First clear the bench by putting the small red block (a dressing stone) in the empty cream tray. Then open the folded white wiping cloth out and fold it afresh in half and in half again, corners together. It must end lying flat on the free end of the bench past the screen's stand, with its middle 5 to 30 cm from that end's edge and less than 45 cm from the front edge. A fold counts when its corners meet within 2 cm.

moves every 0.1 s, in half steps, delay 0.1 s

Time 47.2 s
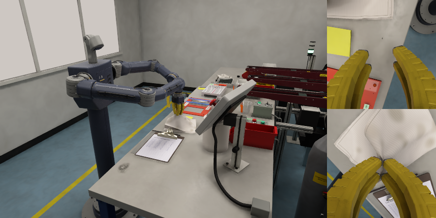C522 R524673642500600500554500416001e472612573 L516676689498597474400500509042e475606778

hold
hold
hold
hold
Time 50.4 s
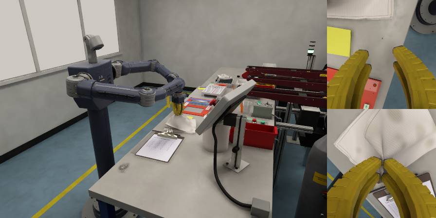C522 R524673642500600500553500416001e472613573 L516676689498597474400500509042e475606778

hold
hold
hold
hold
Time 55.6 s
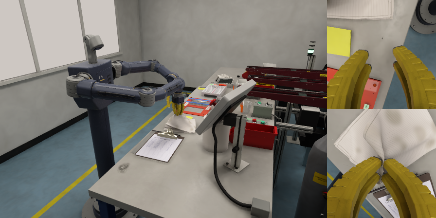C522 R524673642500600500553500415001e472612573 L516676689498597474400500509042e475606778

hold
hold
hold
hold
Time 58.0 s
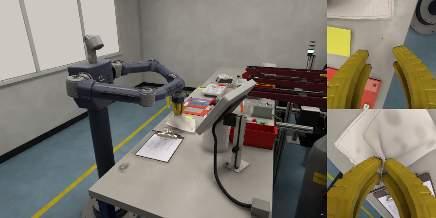C522 R524673642500600500553500416001e472612573 L516676689498597474400500509042e475606778

hold
hold
hold
hold
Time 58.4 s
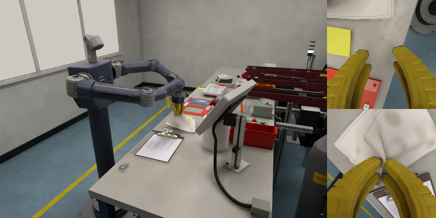C522 R524673642500600500553500415001e472613573 L516676689498597474400500509042e475606778

hold
hold
hold
hold
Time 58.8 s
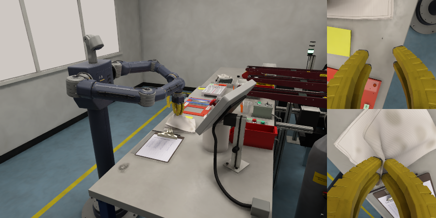C522 R524673642500600500553500415001e472612573 L516676689498597474400500509042e475606778

hold
hold
hold
hold
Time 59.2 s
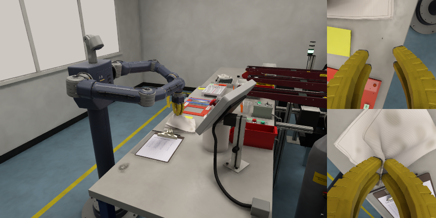C522 R524673642500600500553500415001e472612573 L516676689498597474400500509042e475606778

hold
hold
hold
hold
hold
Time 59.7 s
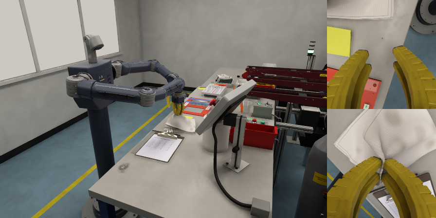C522 R524673642500600500553500416001e472613573 L516676689498597474400500509042e475606778

hold
hold
hold
hold
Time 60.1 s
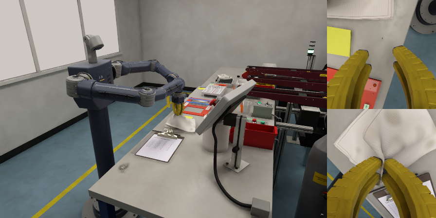C522 R524673642500600500553500415001e472612573 L516676689498597474400500509042e475606778

hold
hold
hold
hold
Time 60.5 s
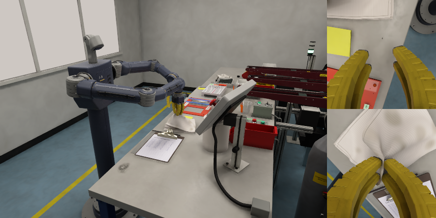C522 R524673642500600500553500416001e472612573 L516676689498597474400500509042e475606778

hold
R502462496502512496500
R501424492502522490500
R503406488504528486500e501460468
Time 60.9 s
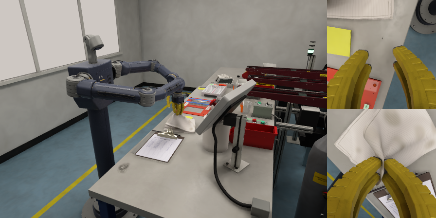C522 R524670641501600501551500414002e472611572 L516677689498597474400500509042e475606778

R502410490505528489500
R505410489505528489500
R504410491505528489500
R502410490505528489500
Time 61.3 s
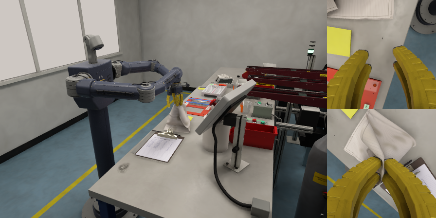C522 R525650639511599503532499405002e472602565 L516676689498597474400500509042e475606778

R502412490505528489500
R502410490506528487500e497456488
R503410488506528487500e497458488
R501410487508528488500e495456487
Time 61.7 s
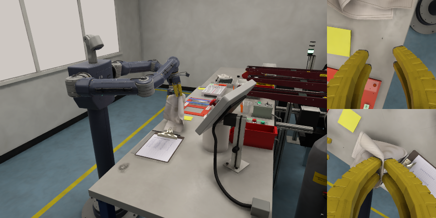C522 R525631637521598504511501401002e471592562 L516676689498597474400500509042e475606778

R499410487509528489500
R499410487510528487500e489442482
R500410485513528486500e488440479
R498408486515528487500e487450481
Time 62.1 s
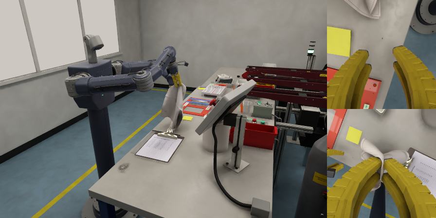C522 R526611634531595505490508401001e470581558 L516677689498597474400500509042e475606778

R498410486515528487500e487460485 L500496496497500501503
R499410484516530485500e483450484 L494482475489498500500e499494502
R499410484516530485500e480442482 L487464450479494497507e496494505
R497408483516528485500 L482450433470490498500
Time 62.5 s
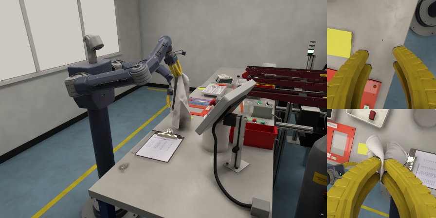C522 R525592631542591507471521407001e467571554 L516675687498596471400501508042e475606778

R497410483516528485500 L480444427466488498506
R498414481515530487500e476444489 L480442423465488495500
R497416479515530487500e475440488 L479442420465488495504
R494426471515530487500 L479446420462488496500
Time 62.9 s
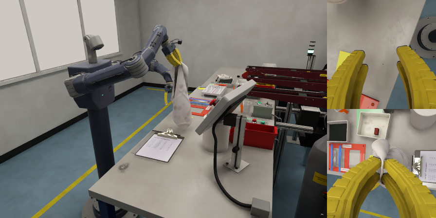C522 R525572627553585507455535418001e462559551 L512663672504587451400505500055e473607779

R492438459514528489500 L480448418462488496500
R488454449513528491500e471468463 L476452417462488496500
R487466441512528492500e467470456 L475460419464488497504
R487480450509522495500 L479472435472492498500
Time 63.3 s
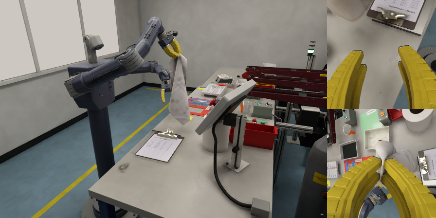C522 R523559619561579504442548434001e456550545 L507652654512571431401506489060e475610778

R493492462505514498500 L485482456481494498500
R494498471504510500500 L488488468486496498500e499550487
R494498471504510500500 L490490469487496499500e494584480
R494498469504510500500 L490492469487496499500e490598474
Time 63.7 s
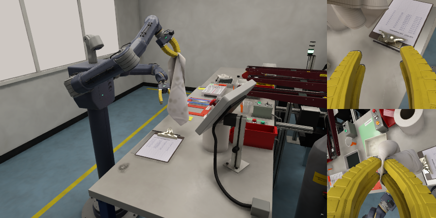C522 R521556610563578500435553445001e453549539 L504647643517559421402506483065e476617774

R493500466504510500500 L490490465486496498500e487606466
R489498456504514500500 L486486454482494496500e485626447
R486498443507518499500 L482484443477492496500e478640428
R485498436510520498500 L477482435473490497503e471646410
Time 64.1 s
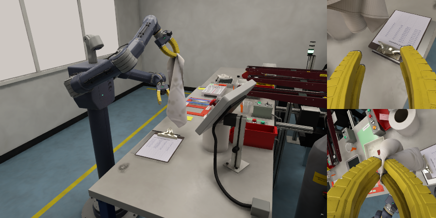C522 R519556602563577498431555453001e450549533 L501645635520550416402505480065e474640766

R482500424510524498500 L476478423469488495500e462652386
R480500414512528499500e454492442 L472474412467486496505e451650366
R480498409512528499500e449490442 L471472410465486495500e440636356
R479496411512528499500 L473476424469488495500e440604376
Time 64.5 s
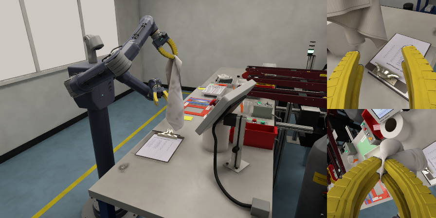C522 R515556586564576492425559470001e443550522 L496640619528531409404502471071e467671743

R479498411512530499500 L484488458e462554430
R479498411512530497500 L495496487494498499500e486516478
R478498413512528497500 Le496502498
R484498425510524498500e454494461
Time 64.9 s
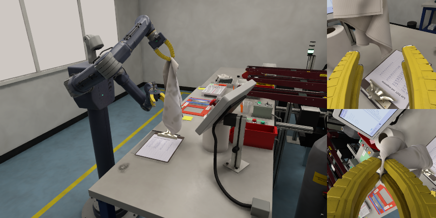C522 R511555567563576486422563492001e433551511 L493637610533517407406500466071e459685727

R492498459504514500500e467486481
hold
R500500500 L500500500
hold
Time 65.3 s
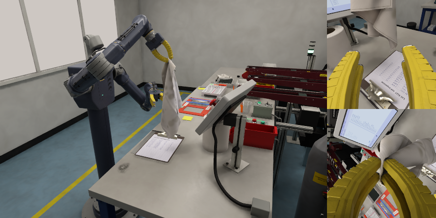C522 R508555557562576482423564503001e427550505 L493637610533517407406500466071e459685727

R500500500
hold
hold
R502500501
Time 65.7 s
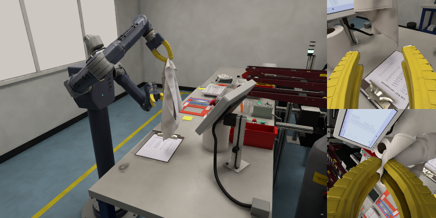C522 R508555557562576482423563503001e427550506 L493637609533517407406500466071e459685727

hold
hold
hold
hold
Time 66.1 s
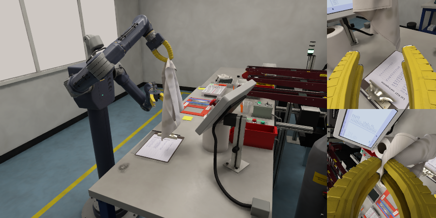C522 R509555557562576482423563503001e427550506 L492637609533517407406500466071e459685727

hold
hold
hold
hold
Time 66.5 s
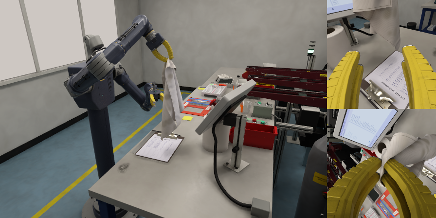C522 R509555557562576482423563503001e427550506 L492637609533517407406500466071e459685727

hold
hold
hold
hold
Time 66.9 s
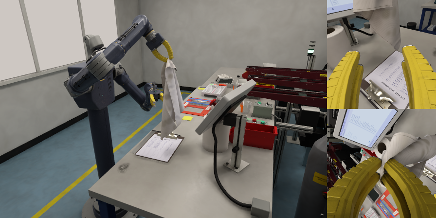C522 R509555557562577482423563503001e427550506 L492637609533517407406500466071e459685727

hold
hold
hold
hold
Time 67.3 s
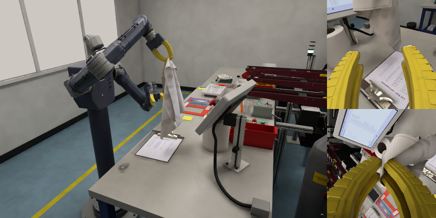C522 R509555557562576482423563503001e427550506 L492637609533517407406500466071e459685727

hold
hold
hold
hold
hold
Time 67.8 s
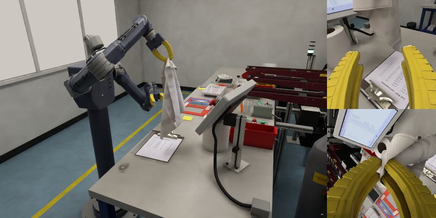C522 R509555557562576482423563503002e427550506 L492637609533517407406500466071e459685727

hold
hold
hold
hold
